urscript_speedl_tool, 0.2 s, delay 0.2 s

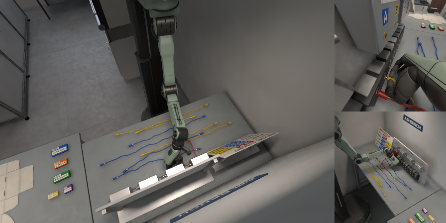R 48 1064 178, 36 86 -35, -89 21 -40, 0, tips 22 44 128, 25 69 131, 8 54 76, -14 51 68. Base. Camera 1968, -1 87 48, 100 1 0

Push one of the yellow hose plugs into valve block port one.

speedl(in_tool([0.018, -0.009, -0.016, 0.00, 0.00, 0.00]), a=5)
rq_move(254)
set_thumb([0.000, 0.000, 0.000])
set_index([0.000, 0.000, 0.000])
set_middle([0.000, 0.000, 0.000])
set_ring([0.000, 0.000, 0.000])
set_base([0.000, 0.000, 0.00])
